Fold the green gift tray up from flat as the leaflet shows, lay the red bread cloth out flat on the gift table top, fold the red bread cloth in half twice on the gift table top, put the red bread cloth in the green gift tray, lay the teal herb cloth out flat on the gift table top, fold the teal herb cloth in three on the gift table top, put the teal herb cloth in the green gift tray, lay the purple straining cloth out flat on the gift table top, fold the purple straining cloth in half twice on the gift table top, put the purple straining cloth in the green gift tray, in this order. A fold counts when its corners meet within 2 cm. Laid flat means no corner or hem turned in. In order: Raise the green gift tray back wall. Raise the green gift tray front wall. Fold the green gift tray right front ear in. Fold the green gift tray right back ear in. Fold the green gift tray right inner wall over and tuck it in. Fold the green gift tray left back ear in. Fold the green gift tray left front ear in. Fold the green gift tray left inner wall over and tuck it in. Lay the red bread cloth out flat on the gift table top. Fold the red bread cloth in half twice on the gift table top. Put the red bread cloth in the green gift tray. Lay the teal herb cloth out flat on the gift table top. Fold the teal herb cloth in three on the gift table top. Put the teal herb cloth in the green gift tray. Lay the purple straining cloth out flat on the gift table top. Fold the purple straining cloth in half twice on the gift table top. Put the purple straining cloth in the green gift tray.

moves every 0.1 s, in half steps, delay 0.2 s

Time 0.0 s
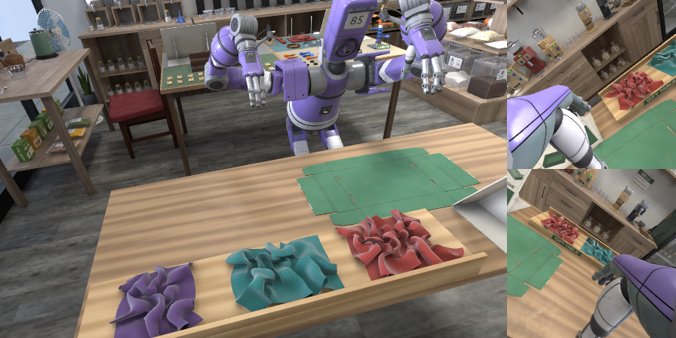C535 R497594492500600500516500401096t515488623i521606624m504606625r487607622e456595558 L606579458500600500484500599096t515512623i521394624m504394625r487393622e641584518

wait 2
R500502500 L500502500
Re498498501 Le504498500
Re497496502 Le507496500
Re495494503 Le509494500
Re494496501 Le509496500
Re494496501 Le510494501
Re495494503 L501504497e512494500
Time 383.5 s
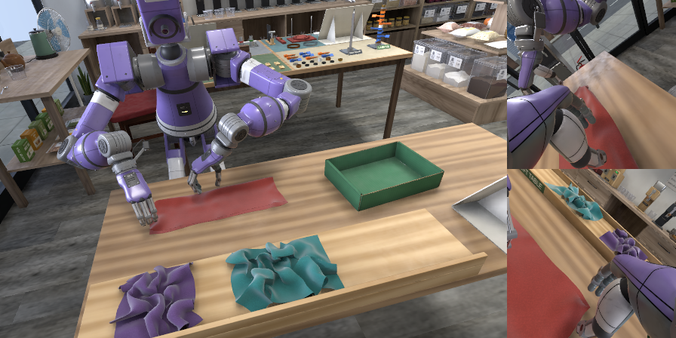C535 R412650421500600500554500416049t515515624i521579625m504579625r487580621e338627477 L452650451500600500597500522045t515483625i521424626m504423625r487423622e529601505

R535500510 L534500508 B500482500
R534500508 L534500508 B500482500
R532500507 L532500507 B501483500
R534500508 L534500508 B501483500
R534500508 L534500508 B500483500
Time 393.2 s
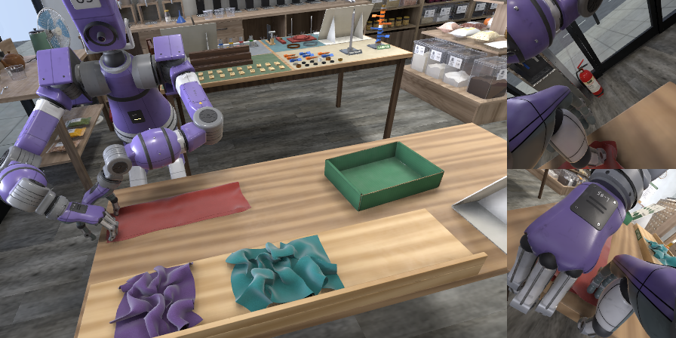C535 R376661411507600501597493522040t515519624i521575625m504574625r488575622e304623457 L370661432506600501597494522041t516481624i521426625m504425625r487425622e456609474

R481510495506500471500m500500501 L481510495506500471500t500496500
R481510495506500471500 L481508495505500472500
R481510495507500473500 L481508495505500472500
R484510496506500474500 L482508497506500474500
R486508496505500476500 L482508497505500476500t500498500
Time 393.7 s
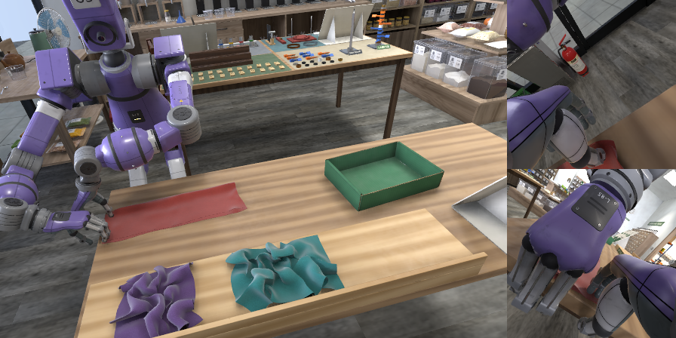C535 R372662411532595507592467521040t515519624i521574625m504575626r488575622e300627462 L367663432530595507593469521040t515481624i521426625m504425625r487425622e440602465

R486508496506500478500 L484508496503500477500
R486508496506500478500m500498499 L486508496503500477500
R489506497505500481500 L487506498503500482500t500497500
R495504499
hold
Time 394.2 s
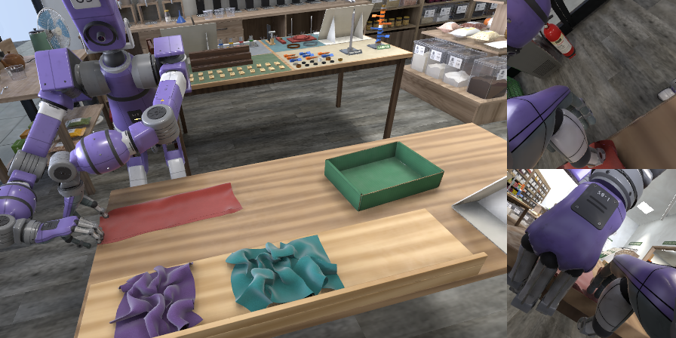C535 R368664410554583512581445518040t515519624i521574625m504575625r488575622e302631465 L363665431553584512582446519040t515481624i521426625m504425625r487425622e423599462

hold
R500500500
R500496500m500500501 L500496500t500498500
R501486502 L501486502
R505482504 L505482504t500499500
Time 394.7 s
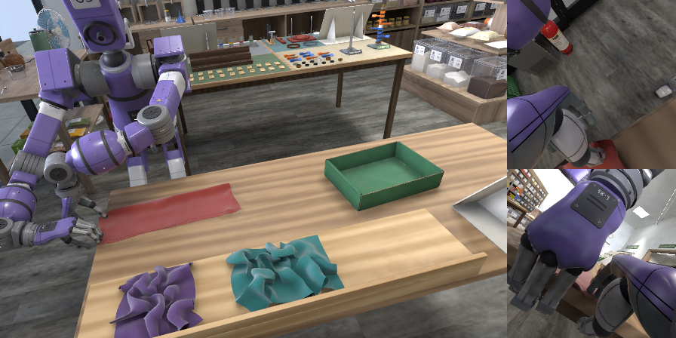C535 R368664410556582513580443518040t515519624i521574625m504574625r488575622e302631465 L363665431555583512581444519040t515480624i521426625m504425625r487425622e420599462

R512488505 L513488506t500501500
R518498503m500500499 L519498505t500502500
R521500504 L521500504
R516504504 L518504503502500499500
R508508502 L508508502
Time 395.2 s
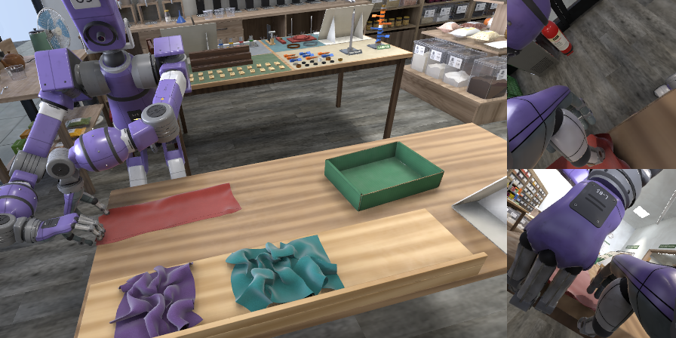C535 R370662410556582512580443518040t515519624i521574625m504574626r488575622e302631465 L365662432554583512581444519039t515479624i521426625m504425625r487425622e423598462

R502512499 L501512502
R499514498 L500514500
R497512499 L499512498
R495506499 L495506499
R490502499 L490502499
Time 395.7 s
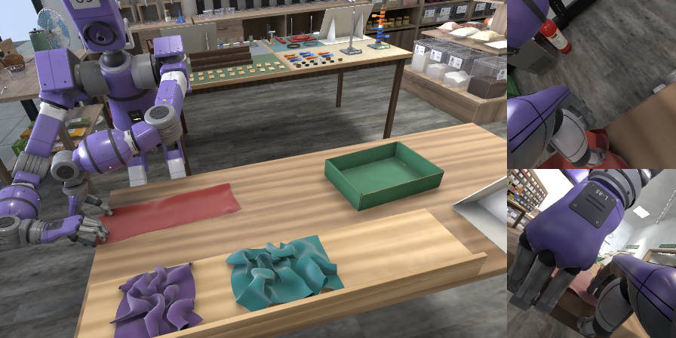C535 R373664411556582513580443518040t515519624i521574625m504574625r488575622e304632465 L367664432555583512581444518040t515480624i521426625m504425625r487425622e425599462

R487500498 L487502498
R487500498 L487502498
R489500497 L489500497
R491500496m500500501 L489500497
R489500497 L489500497
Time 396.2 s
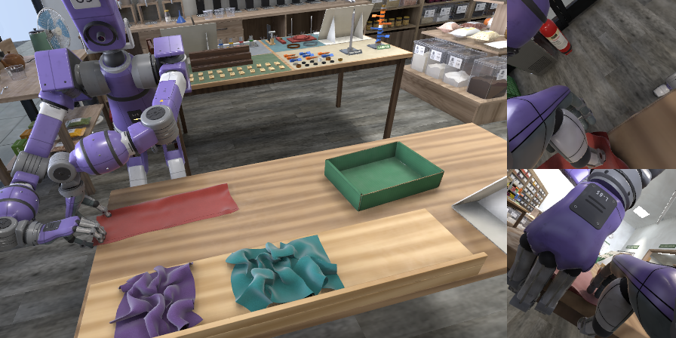C535 R370665410556582513580443518040t515519624i521574625m504575625r488575622e303632465 L365665432555583513581444518041t515482625i521426625m504425625r487425622e422600462

R492500498 L492500498t500498499
Rm500499500
Lt500498500
R500502500m500498499
hold
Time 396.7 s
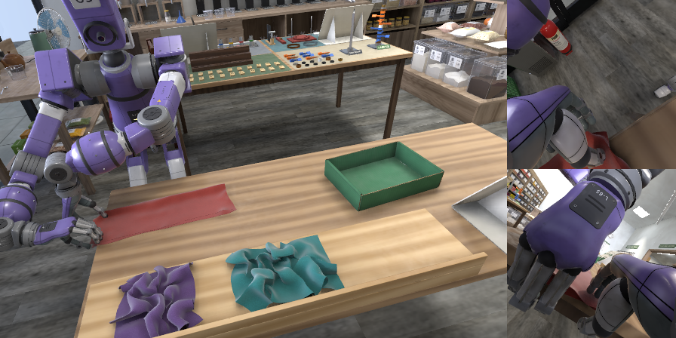C535 R368664410556582512580443518040t515519624i521574625m504575626r488575622e302631465 L363665431555583513581444518040t515481624i521426625m504425625r487425622e420600462

hold
hold
hold
R500502500502500487500t500501500i500499500m500499500r500495500 L501504502502500487500t500498500i500501500r500504500
R500504500505500476500t500506499i500496499m500498499r500494500 L501504502505500476500t500493499i500503500m500501500r500505500
R503502501505500481500t500504500i500496500m500495500r500496500 L501500502503500482500t500495500i500505500m500505500e464504505
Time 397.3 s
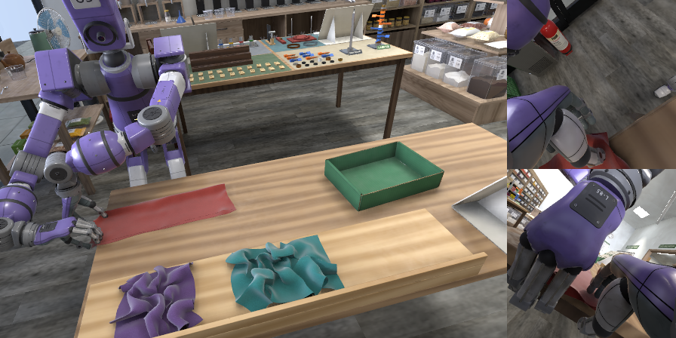C535 R368665410556582513580443518040t515519624i521574625m504575625r488575622e302631465 L363665431555583512581444518040t515480624i521426625m504425625r487425622e420600462

R504496500t500504500i500496500r500496500 L504496502r500505500e489506501
R505494501t500502501i500497501m500496501r500497500 L507496500t500497500i500505500m500505500e504502500
R505496501t500503500i500496500m500495500r500495500 L507496500500500500500t500496500i500505500m500505500r500505500e507498496
R503496501t500503500i500495500m500495500r500496500 L504496500t500496500i500505500r500504500
R504496500t500504500i500494500m500494500r500495500 L504496502t500496500i500505500m500505500r500505500
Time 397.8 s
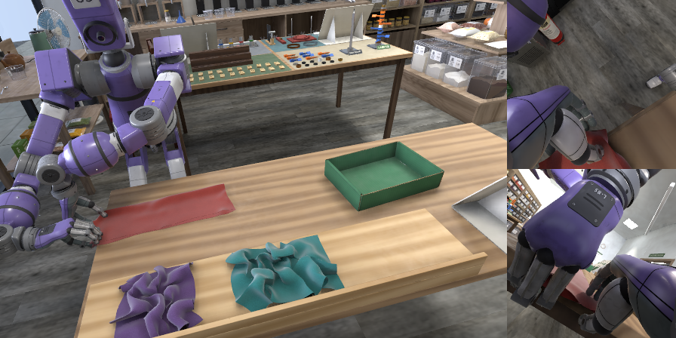C535 R369664410565574515572433516031t515524624i521569625m504570625r488569622e305632465 L364664432564576514574434517030t515476624i521430625m504430625r487432622e414600463

R505494501t500504500i500495500m500495500r500495500 L504494502t500496500i500505500m500505500r500504500
R506494503t500506500i500495500m500495500r500495500e495496499 L504494502t500496500i500505500m500505500r500506500
R503494501t500504500i500495500m500495500r500495500 L504494500t500496500i500505500m500505500
R503492501498500501500t500504500i500494500m500495500r500495500 L504494500501500502500t500496500i500505500m500505500r500506500
R504494500499500503500t500504500i500494500m500495500r500495500 L503492501499500503500t500496500i500505500m500505500r500506500
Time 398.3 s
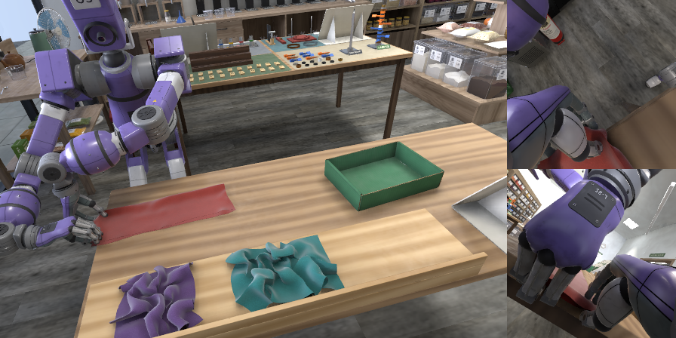C535 R370663410565574515573433516018t515529624i521562626m504562625r488562622e304633465 L365663432564576514574434517017t515470624i521438625m504437625r487438622e416599462

R504494500t500504500i500494500m500494500r500495500 L503492501t500496500i500505500m500505500r500506500
Rt500505500i500493500m500494500r500495500 Lt500495500i500506500m500505500r500506500
Rt500505500i500493499m500494500r500495500 Lt500495500i500506500m500505500r500506500
R500500500t500506500i500492498m500494499r500495500 Lt500495500i500507499m500505500
Rt499507500m500494499r500495500 Lt500493500i500505499m500505500
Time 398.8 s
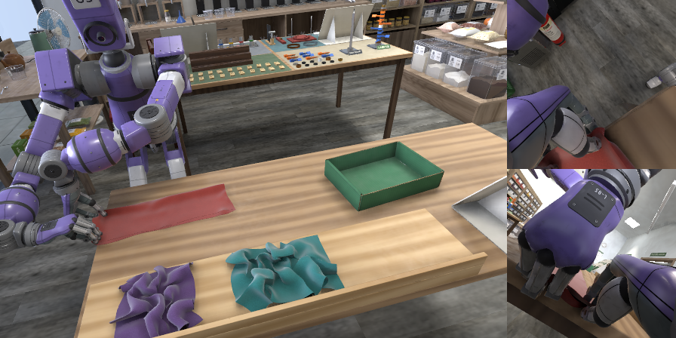C535 R371661410564575514574434516005t515534625i521555626m504554626r488554622e304632465 L366661432563576514574436517005t515465625i521445626m504444626r487447622e418598462

Rt499505499i499496499m500497499 L503500501t500494499m500506499
Rt500512496i499492497m500495498 Lt501489497i499509497m500503498
Rt501519493i498488495m501493496 Lt501486495i499511496m500504497
Rt502524491i498485494m501492496
Li499511496
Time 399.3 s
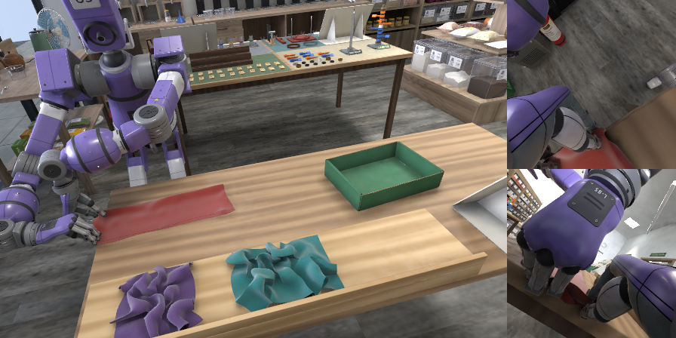C535 R371661410564575514573434516001t515535626i522552626m504550627r487547622e304632465 L365661432563577514575436517001t515464626i521446627m504449627r487451623e417598462

Lt501484495i499511496m501505498
Lt501483495i499512496
R503500501499500503500 L505496501500500500500t502482495
R504492500499500505500 L506488503501500502500t502481493i499513495
R504484500498500508500 L507480505500500504500t502480493i498514495m500506497
R504480500498500508500t502523492 L510476506t502479493i498516494
R510474501497500511500 L511472507498500508500t502479492
